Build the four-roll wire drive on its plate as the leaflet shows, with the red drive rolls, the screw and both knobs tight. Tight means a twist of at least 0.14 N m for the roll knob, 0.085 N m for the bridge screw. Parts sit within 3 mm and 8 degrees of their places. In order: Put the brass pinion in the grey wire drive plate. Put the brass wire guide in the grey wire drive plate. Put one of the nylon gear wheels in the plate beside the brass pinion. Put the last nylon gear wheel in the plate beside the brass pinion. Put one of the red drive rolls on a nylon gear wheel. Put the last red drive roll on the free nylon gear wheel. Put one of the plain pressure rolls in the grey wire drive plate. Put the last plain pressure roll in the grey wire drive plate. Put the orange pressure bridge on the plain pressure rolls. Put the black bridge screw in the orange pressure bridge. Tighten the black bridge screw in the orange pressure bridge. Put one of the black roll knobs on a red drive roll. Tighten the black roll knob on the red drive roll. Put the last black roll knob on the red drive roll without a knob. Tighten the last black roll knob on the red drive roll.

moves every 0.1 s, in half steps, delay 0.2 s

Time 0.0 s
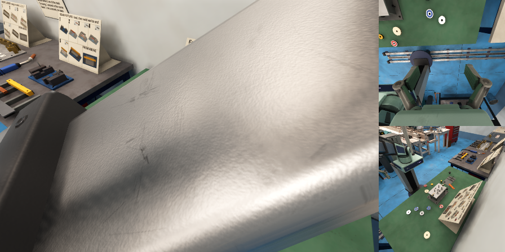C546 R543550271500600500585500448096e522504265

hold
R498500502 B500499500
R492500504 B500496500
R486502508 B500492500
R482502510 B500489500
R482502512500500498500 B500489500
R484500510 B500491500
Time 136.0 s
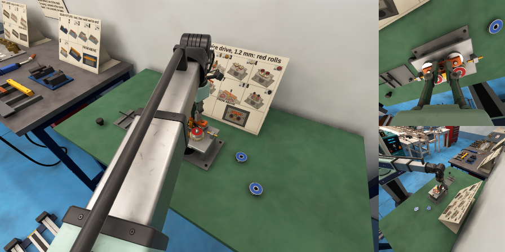C546 R502603361500600500562500422016e496549337

R500496500
R500490500
R500488500
hold
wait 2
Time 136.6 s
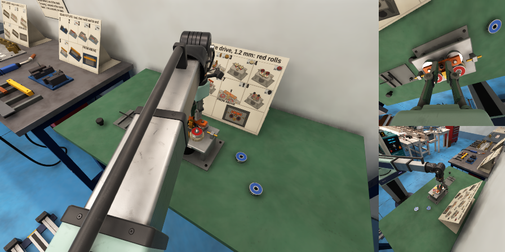C546 R502601361500600500562500422016e496548337

R500496500500498500527
R494490502500496500500
R466480509500482500500
R430476515500466500500
R394480522500450500500
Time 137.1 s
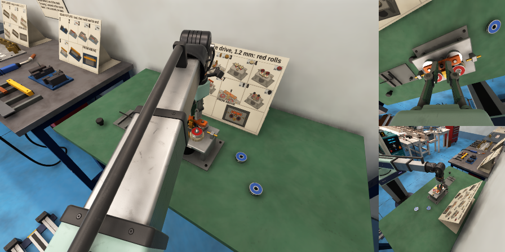C546 R502601361500600500563500422021e496547337

R376490526500442500500
R369502528500436500500
R369510528500434500500
R369518528500434502500
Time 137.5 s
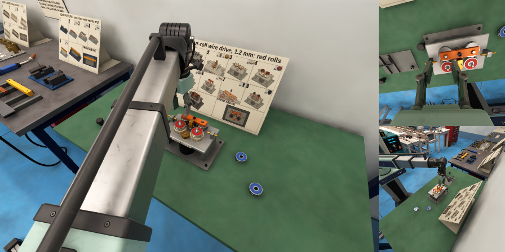C546 R487597365500600500580500440043e483544340

R371526528500436502500
R371534528500436502500
R373538528500436500500
R372540526500436500500
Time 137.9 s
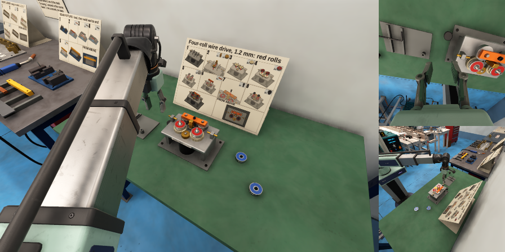C546 R464600370500600500597500476043e463546345

R372540526500436500500
R372540526500436502500
R373540528500434502500
R373540528500434502500
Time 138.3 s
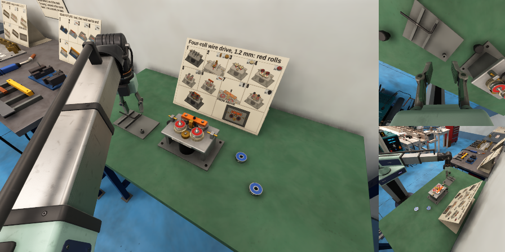C546 R441607375500600500599500515043e444552350

R373540528500436500500
R374542526500438500500
R380540526500440500500
R400540522500448502500
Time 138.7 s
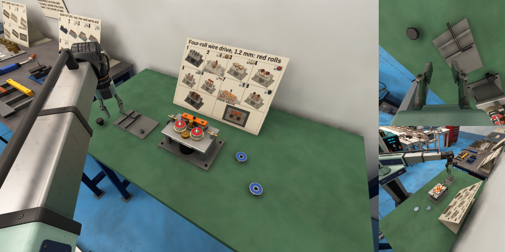C546 R419614380500600500585500552043e424558356

R424538517500460502500
R456526509500478502500
R480512502500490500500
hold
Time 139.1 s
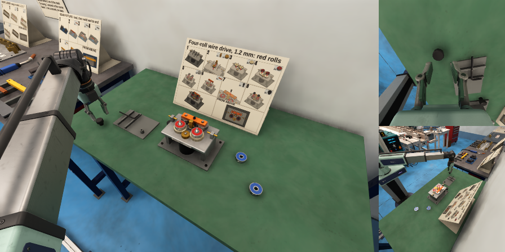C546 R401621384500600499564500577043e408564361

hold
R500500500
R500502500
R500512500
R500524500
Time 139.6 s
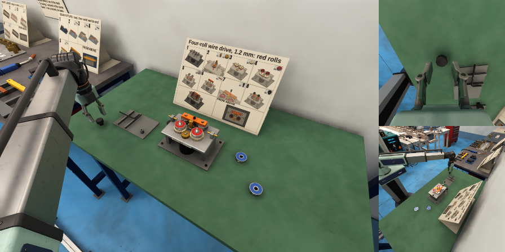C546 R398623385500600499560500580043e405566361

R498532500
R498532502
R498522500
R500510500
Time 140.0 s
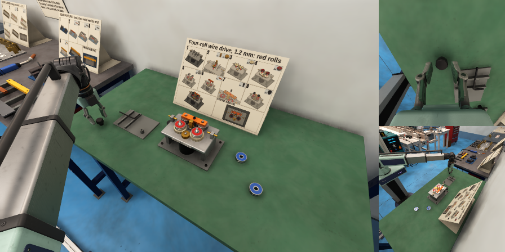C546 R398627385500600499561500580043e405569361

hold
hold
R500500500500500500480
hold
hold
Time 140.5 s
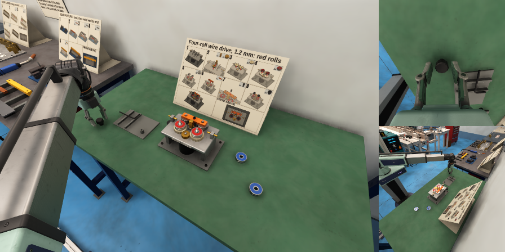C546 R398629385500600499561500580043e405571361

hold
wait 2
R504496500500498500495
R518478496502490500500
R540456489502478502500
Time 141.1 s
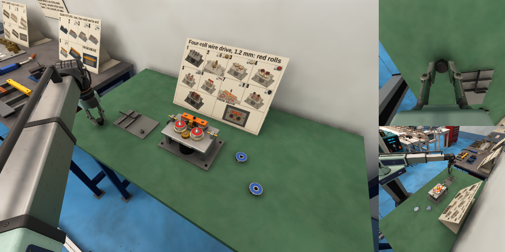C546 R398629385500600499561500580027e405571361

R568442479502460502500
R591440470500446500500
R607444466500436500500
R611444466500432500500
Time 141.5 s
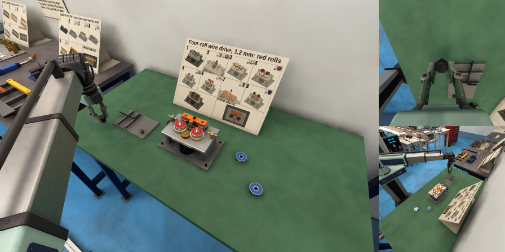C546 R405621382499600500547500588027e411566359

R613446466500432500500
R613446466500432498500
R613446466500432498500
R613446466500430498500
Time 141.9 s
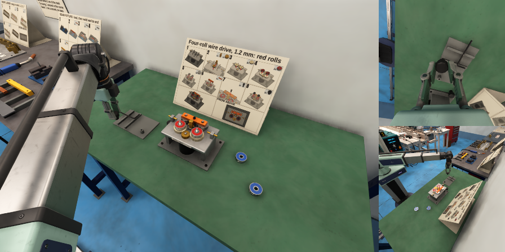C546 R425612376499600500509500600027e428557352

R613446466500430500500
R613446466500430500500
R613450466500432500500
R615458464500432498500
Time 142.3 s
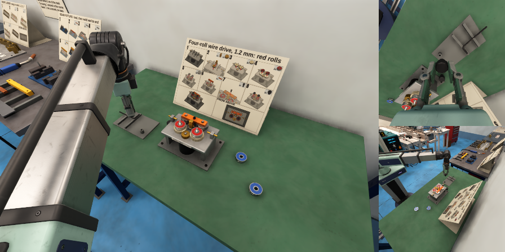C546 R445602370499600500467499595027e445549346

R619470464500432498500
R621480462500430498500
R621490464500432498500
R617498466500434498500
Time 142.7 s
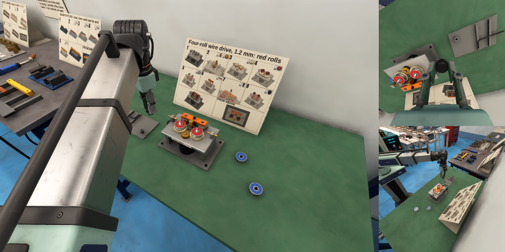C546 R465595364499600500432499574027e462542340

R599506470500446498500
R578512477500458500500
R544512485500474500500
hold
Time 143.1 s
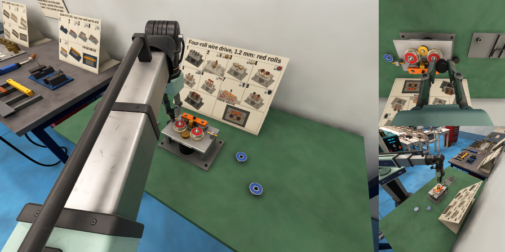C546 R484595358500600500410500544027e480542334

R504502498
hold
hold
R500506500
R500512502
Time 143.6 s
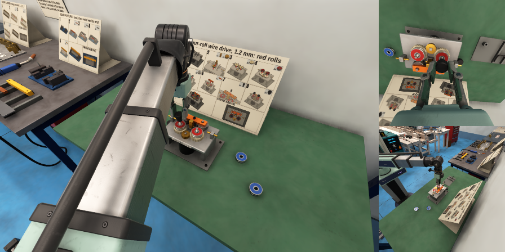C546 R488596356500600500407500536027e485543332

R500520502
R500524500
R500518500
R500510500
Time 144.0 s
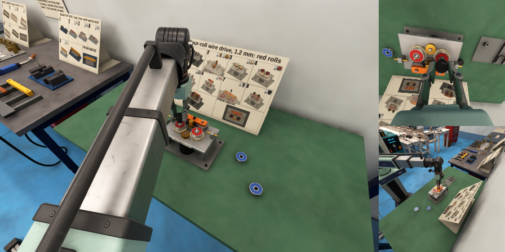C546 R488598357500600500407500536027e485545332

hold
hold
R500504500500546500500
R500504500500592500500
R500504500500628500500
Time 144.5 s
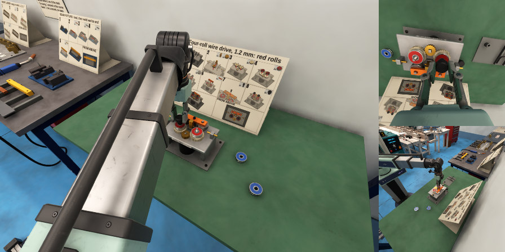C546 R488600356500600500407500536027e485546332

R500504500500638500500
R500504502500640500500
R500504502500642500500
R500504502500642500500
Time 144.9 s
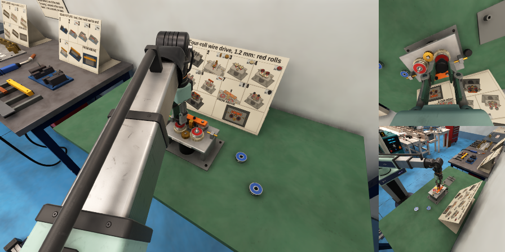C546 R488600356500600500446500584027e484546332

R500504502500640500500
R500504502500640500500
R500504502500640500500
R500504502500640500500
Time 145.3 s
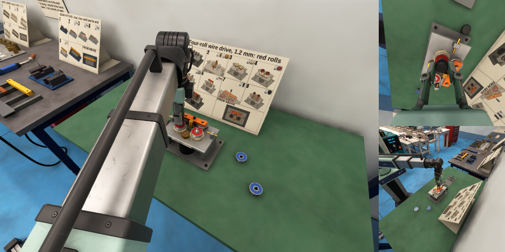C546 R488600356500600500527500596027e484546332

R500504502500640500500
R500504502500640500500
R500504502500642500500
R500504502502642500500
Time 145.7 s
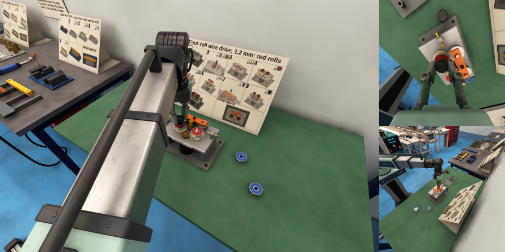C546 R488600356500600500589500545027e484546332

R500504502502640500500
R500504502500640500500
R500504502500640500500
R502504502500640500500
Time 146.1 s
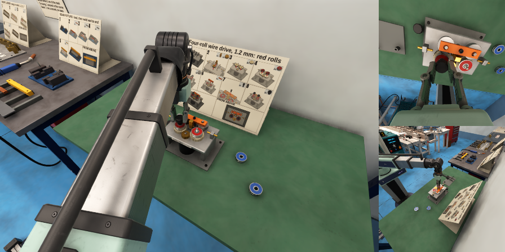C546 R488600356500600500593500463027e484547332

R502504502500640500500
R502504502500640500500
R500504502500642500500
R500504502500642500500
